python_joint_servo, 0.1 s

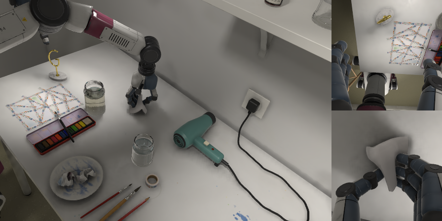R joints 134 -4 -42 59 -132 66 17, 743 -383 761, -4 4 -100, -59 80 5, 14, tips 0 -12 139, 23 25 147, 0 20 145, -23 15 145. L joints 148 7 84 94 120 87 -6, 526 -56 976, 0 0 -100, 0 -100 0, 126, tips 0 76 145, 23 -74 147, 0 -74 147, -23 -74 147. Torso joints 67. Camera 174 -947 1481, 58 45 -68, 69 -71 13
right.servo_j([2.340, -0.072, -0.735, 1.022, -2.301, 1.160, 0.292])
right.gripper.move(0.014)
right.move_thumb(0.000, -0.012, 0.139)
right.move_index(0.023, 0.025, 0.147)
right.move_middle(0.000, 0.020, 0.145)
right.move_ring(-0.023, 0.015, 0.145)
left.servo_j([2.581, 0.130, 1.467, 1.638, 2.092, 1.512, -0.106])
left.gripper.move(0.126)
left.move_thumb(0.000, 0.076, 0.145)
left.move_index(0.023, -0.074, 0.147)
left.move_middle(0.000, -0.074, 0.147)
left.move_ring(-0.023, -0.074, 0.147)
torso.move(0.067)

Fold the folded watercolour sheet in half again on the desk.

right.servo_j([2.344, -0.074, -0.736, 1.029, -2.298, 1.154, 0.287])
right.gripper.move(0.025)
right.move_thumb(0.000, -0.026, 0.143)
right.move_index(0.023, 0.029, 0.146)
right.move_middle(0.000, 0.029, 0.146)
right.move_ring(-0.023, 0.028, 0.146)
left.servo_j([2.584, 0.129, 1.469, 1.635, 2.093, 1.514, -0.106])
torso.move(0.066)
